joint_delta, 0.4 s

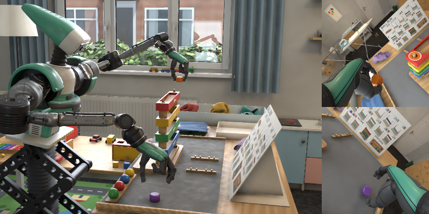R joints 68 79 -65 106 70 -50 21, 542 -364 83, 0 0 -100, 99 17 0, 67, tips 15 6 124, 24 87 125, 7 88 125, -10 40 66, -21 39 59. L joints 132 72 -96 98 92 -76 17, 544 332 337, 0 0 -100, -98 18 0, 19, tips 15 -22 124, 15 -69 125, 6 -44 67, -10 -42 59, -21 -40 54. Torso joints 190. Base. Camera 731 -1541 549, -14 97 -19, 99 15 1

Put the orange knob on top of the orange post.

R480497491488487530500501t500500500m500500500r500501499l500500500 L500500500500500500500485t500495499i501505499m500500500r500500500l500500500 B500500500
